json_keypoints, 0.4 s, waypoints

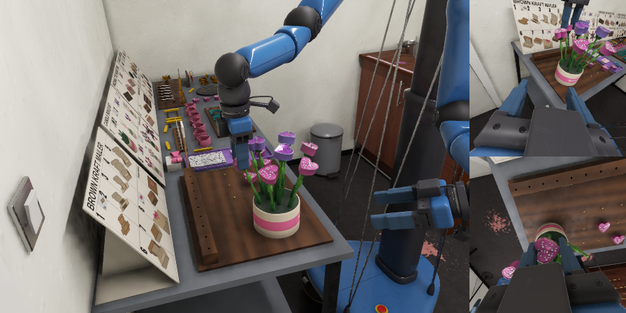R 630 115 235, -3 -1 -100, -13 -99 1, 42. L 438 391 205, 66 -66 -36, -71 -71 0, 73. Base. Camera 898 829 660, -30 -83 -48, -93 37 -6
{"right": {"points": [633.4, 116.1, 355.1, 633.7, 146.0, 234.8, 625.5, 84.9, 235.4]}, "left": {"points": [358.5, 469.8, 248.0, 405.3, 358.0, 204.7, 470.7, 423.7, 205.1]}, "base": [0.0, 0.0, 0.000]}

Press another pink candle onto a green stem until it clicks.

{"right": {"points": [630.5, 117.4, 347.0, 629.3, 142.6, 226.9, 622.4, 91.2, 227.4]}, "left": {"points": [358.6, 469.6, 247.6, 405.0, 357.7, 204.5, 470.5, 423.4, 204.1]}, "base": [-0.4, -0.3, 0.000]}
